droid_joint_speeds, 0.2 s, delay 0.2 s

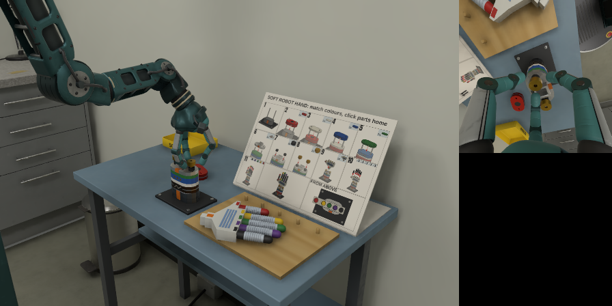R joints 5 11 80 -35 -71 -115, 472 -95 135, 0 1 -100, -44 90 1, 42, tips 0 -29 152, 26 15 153, -25 14 152. Torso joints 831. Base. Camera -374 -760 590, 78 50 -38, 54 -84 -1

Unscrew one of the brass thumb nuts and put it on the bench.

[0.06, 0.53, -0.85, 0.26, -1.03, 1.80, 0.72, 0.000, 0.000, 0.000, 0.000, 0.000, 0.000, 0.000, 0.000, 0.000, 0.000, 0.000, 0.000, 0.00]
